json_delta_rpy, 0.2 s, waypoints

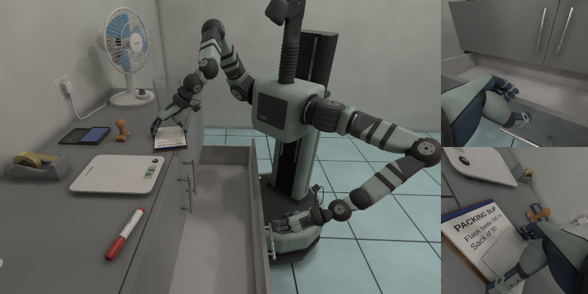R 519 -155 790, 3 -1 -100, 88 -47 4, 81, tips 13 -22 97, 17 94 102, 3 94 103, -11 93 101. L 341 246 537, -1 -79 -61, -100 3 -2, 42, tips 12 -12 104, 17 -66 106, 3 -67 105, -11 -67 102. Camera 921 584 1236, -56 -64 -53, -75 67 -1

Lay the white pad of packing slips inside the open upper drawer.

{"right": {"position": {"x": -0.8, "y": 3.6, "z": -2.6}, "rotation": {"roll": 0.3, "pitch": 0.4, "yaw": 6.5}, "thumb": {"thumb_x": -0.9, "thumb_y": 0.6, "thumb_z": 0.2}, "index": {"index_x": 0.8, "index_y": -4.2, "index_z": 1.7}, "middle": {"middle_x": 0.8, "middle_y": -2.4, "middle_z": 0.8}, "ring": {"ring_x": 0.1, "ring_y": -0.3, "ring_z": 0.1}}, "left": {"position": {"x": 13.6, "y": -13.5, "z": 18.1}, "rotation": {"roll": -4.2, "pitch": 7.3, "yaw": 2.2}, "thumb": {"thumb_x": 0.2, "thumb_y": 0.9, "thumb_z": 0.6}, "index": {"index_x": 0.5, "index_y": 0.2, "index_z": 0.0}, "middle": {"middle_x": 0.0, "middle_y": -0.2, "middle_z": 0.0}, "ring": {"ring_x": 0.0, "ring_y": 0.2, "ring_z": 0.0}}}
